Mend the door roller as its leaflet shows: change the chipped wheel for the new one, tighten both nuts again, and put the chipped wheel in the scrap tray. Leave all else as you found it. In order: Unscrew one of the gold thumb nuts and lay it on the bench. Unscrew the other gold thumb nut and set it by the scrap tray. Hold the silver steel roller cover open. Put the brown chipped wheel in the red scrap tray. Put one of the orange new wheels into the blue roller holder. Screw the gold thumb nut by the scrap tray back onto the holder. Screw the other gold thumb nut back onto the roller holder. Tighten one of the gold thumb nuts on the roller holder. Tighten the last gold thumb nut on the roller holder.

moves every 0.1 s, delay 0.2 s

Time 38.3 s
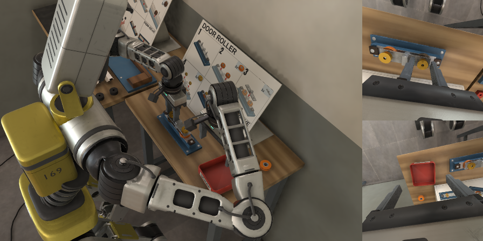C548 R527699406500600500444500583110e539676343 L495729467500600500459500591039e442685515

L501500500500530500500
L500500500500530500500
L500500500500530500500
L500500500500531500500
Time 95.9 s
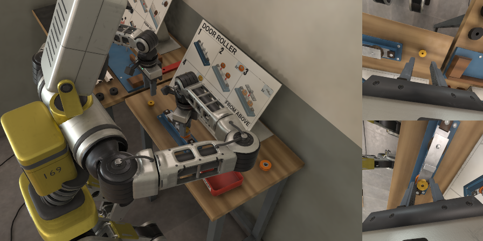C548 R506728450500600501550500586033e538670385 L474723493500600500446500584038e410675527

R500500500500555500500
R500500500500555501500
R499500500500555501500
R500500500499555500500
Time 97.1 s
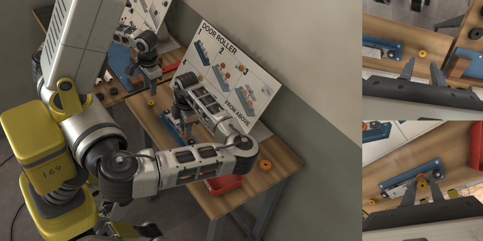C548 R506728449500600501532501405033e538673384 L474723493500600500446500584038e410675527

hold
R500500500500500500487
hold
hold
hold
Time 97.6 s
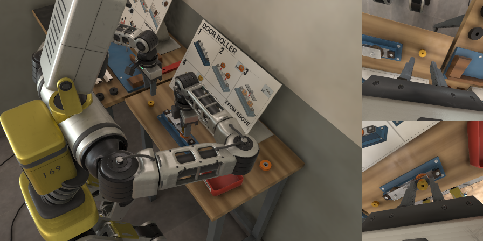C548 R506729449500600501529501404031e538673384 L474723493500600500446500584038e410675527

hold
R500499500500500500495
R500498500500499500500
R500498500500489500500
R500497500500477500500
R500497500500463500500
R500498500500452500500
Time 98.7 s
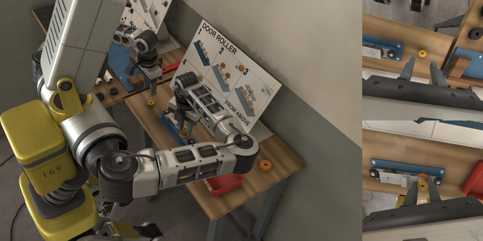C548 R506729449499600500591501458024e538672385 L474723493500600500446500584038e410675527

R500498500501445500500
R500498500500445500500
R500498500500445500500
R500498500500445500500
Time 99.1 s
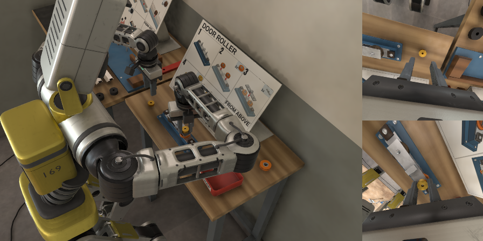C548 R506728449500600501592500538024e538670385 L474723493500600500446500584038e410675527

R500498500500445500500
R500498500500446500500
R500498500501446500500
R500498500501445500500
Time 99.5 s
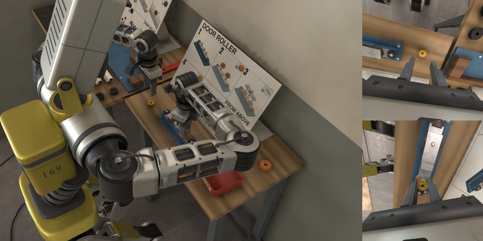C548 R506728449499600500534500594024e538669385 L474723493500600500446500584038e410675527

R500498500500445500500
R500498500500445499500
R500498500501445499500
R500498500500446500500
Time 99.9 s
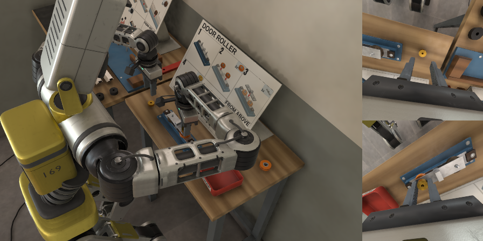C548 R506728450499600500454500589024e538668385 L474723493500600500446500584038e410675527

R500498500500454500500e500494501
R500498500500464500500
R500498500500478500500
hold
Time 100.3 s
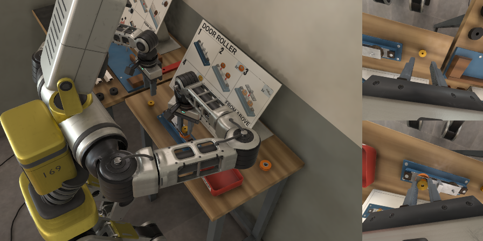C548 R506728450500600500406500535024e538667385 L474723493500600500446500584038e410675527

hold
R500499500500500500514
R500500500500502500509
R500501499500513500500
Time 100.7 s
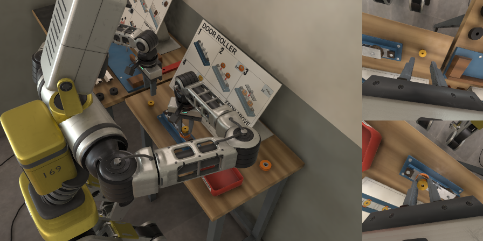C548 R506728450500600500402500522030e538667385 L474723493500600500446500584038e410675527

R500501499500526500500
R500500500500540500500
R499500500500550500500
R499501500500554500500
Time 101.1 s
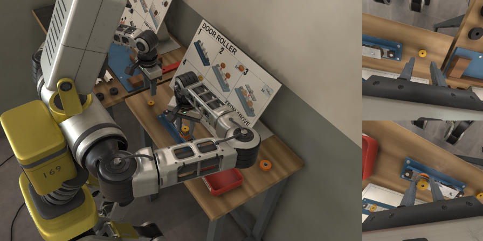C548 R506728450500600500409500541033e538667385 L474723493500600500446500584038e410675527

R500501500500554501500
R500500500500554501500
R500500499499555500500
R500500499499555500500
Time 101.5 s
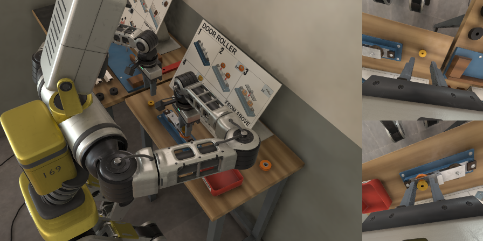C548 R506728450499600501474499597033e538669385 L474723493500600500446500584038e410675527

R500500500500555500500
R500500500500555500500
R500500500500554500500e500499500
R500500500500555500500
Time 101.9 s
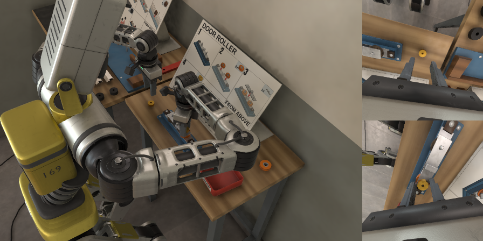C548 R506728449500600500554500584033e538670385 L474723493500600500446500584038e410675527

R500500500500555500500
R500500500500555500500
R500500500500555500500
R500500500500554500500
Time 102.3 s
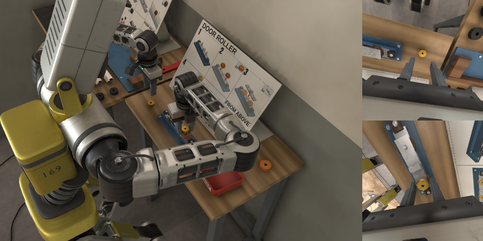C548 R506728449500600500596500527033e538670385 L474723493500600500446500584038e410675527

R500499500500554500500
R500500500500555500500
R500500500500553500500
R500500500500544500500
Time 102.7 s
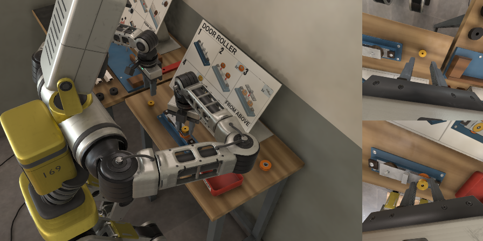C548 R506728449500600501585500448033e538672384 L474723493500600500446500584038e410675527

R500500500500533500500
R500500500500518500500
R500500500500506500500
hold
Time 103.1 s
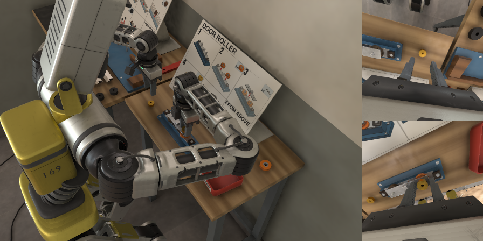C548 R506728449500600501532501405033e538674384 L474723493500600500446500584038e410675527

hold
R500500500500500500487
hold
hold
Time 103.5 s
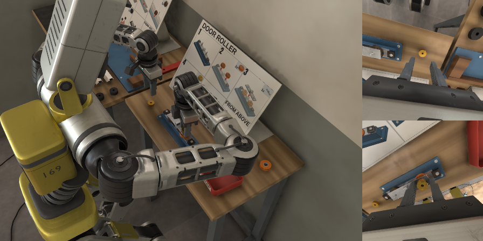C548 R506728449500600501529501404028e538674384 L474723493500600500446500584038e410675527

hold
R500499500500500500495
hold
R500498500500493500500
R500498500500481500500
R500498500500467500500
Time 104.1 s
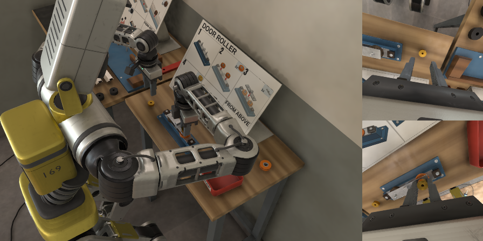C548 R506728449500600501533501406024e538674384 L474723493500600500446500584038e410675527

R501498500500455500500
R501499500500448500500
R501499500500445500500
R500499500500445500500
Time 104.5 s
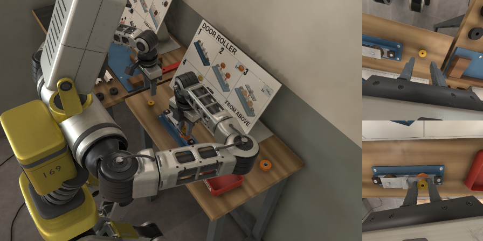C548 R506728449500600501582501443024e538673384 L474723493500600500446500584038e410675527

R500499500500445499500
R500499500500445499500
R500498500500445500500
R500498500500445500500e501492500
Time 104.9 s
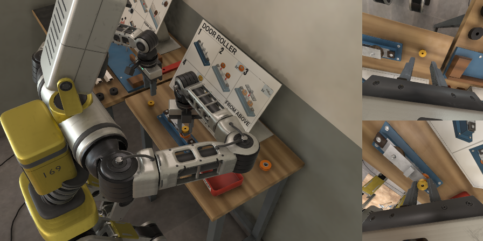C548 R506728449500600500597500523024e538671385 L474723493500600500446500584038e410675527

R500498500500445500500
R500498500500446500500
R500498500501446500500
R500498500501445500500
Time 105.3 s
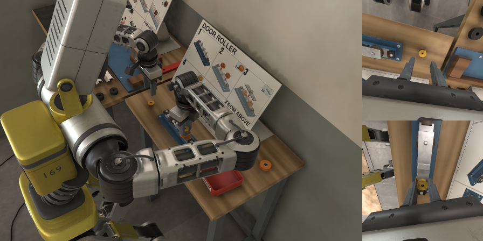C548 R506728449500600500558500582024e538669385 L474723493500600500446500584038e410675527

R500499500500445500500
R500499500500445500500
R500499500500445500500
R500499500500445500500
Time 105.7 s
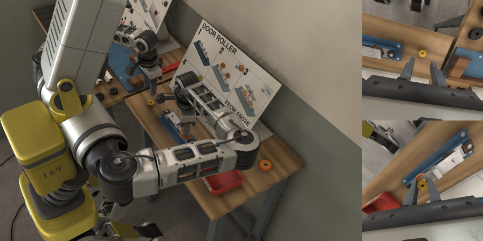C548 R506728450499600500469500595024e538668385 L474723493500600500446500584038e410675527

R500499500500445500500
R500499500501451500500
R500499500501461500500
R500499500500474500500
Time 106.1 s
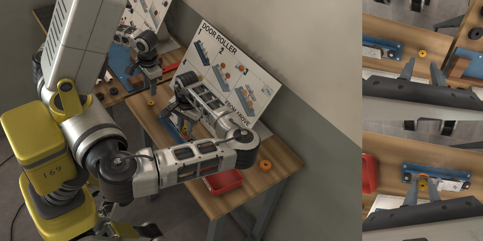C548 R506728450499600500414500551024e538668385 L474723493500600500446500584038e410675527

hold
R500499500500497500500
hold
hold
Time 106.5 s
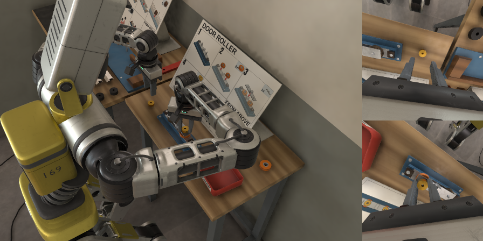C548 R506728450499600500402499522024e538668385 L474723493500600500446500584038e410675527

R500499500500501500515
R500500500500503500509
R500500499500513500500e500497500
R500501499500525500500
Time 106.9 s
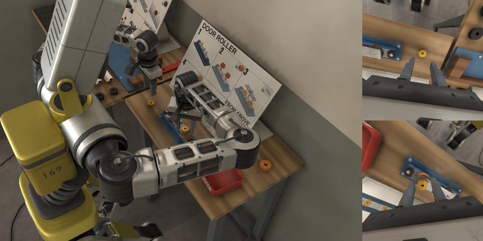C548 R506728450499600500403499523038e538668385 L474723493500600500446500584038e410675527

R500501500500539500500
R500501500500550500500
R500500500500554500500
R499500500500555500500
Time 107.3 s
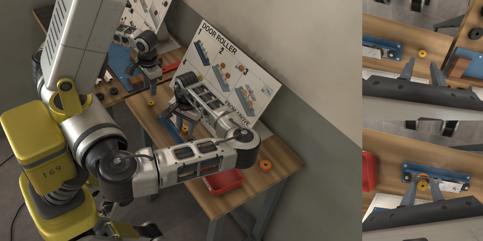C548 R506728450500600500430500571033e538668385 L474723493500600500446500584038e410675527

R500500500500555500500
R500500500500554501500
R500500500500554501500
R500500500500555500500
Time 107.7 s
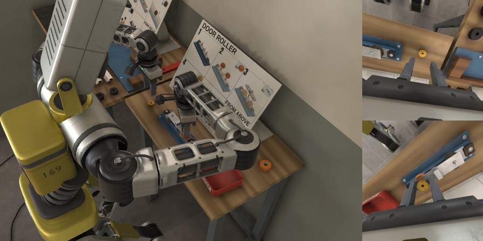C548 R506728450500600500505500600033e538669385 L474723493500600500446500584038e410675527

R500500501500555500500
R500500501500555500500
R500500500499555500500e500500500
R500500499500555500500
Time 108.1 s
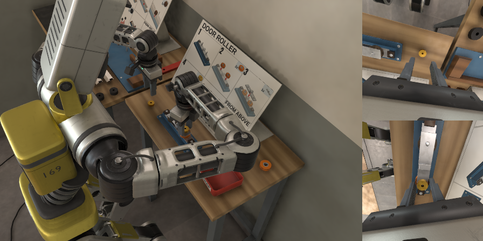C548 R506728450500600501577500564033e538671385 L474723493500600500446500584038e410675527

R500500499500554500500
R500500500500554501500
R500500501500555500500
R500500500500555500500
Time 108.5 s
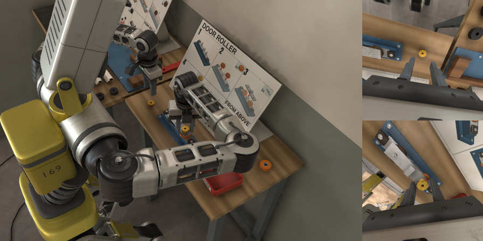C548 R506728449499600501599501487033e538672384 L474723493500600500446500584038e410674527

R499500499500555500500
R500500499500553500500
R500500500500544500500
R500500501500533500500e500499501
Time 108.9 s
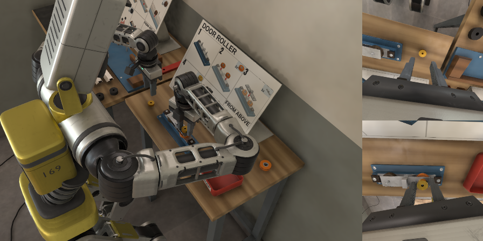C548 R506728449500600501558501418033e538674384 L474723493500600500446500584038e410674527

R500500500500518500500
R500500500500506500500
hold
hold
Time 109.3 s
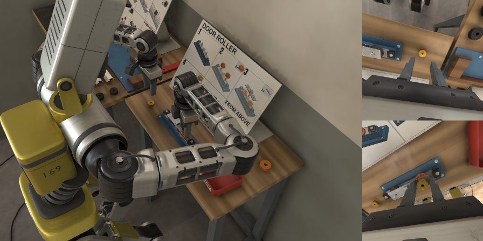C548 R506728449500600501529501404033e538674384 L474723493500600500446500584038e410675527

R500500500500500500487
hold
hold
hold
R500499500
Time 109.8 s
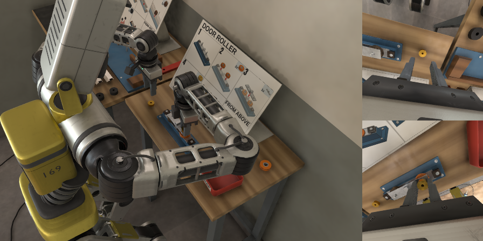C548 R506728449500600501529501404024e538674384 L474723493500600500446500584038e410675527

R500498500500500500495
R500498500500493500500
R500498500500481500500
R500498500500467500500
R500498500500455500500
R500498500500448500500
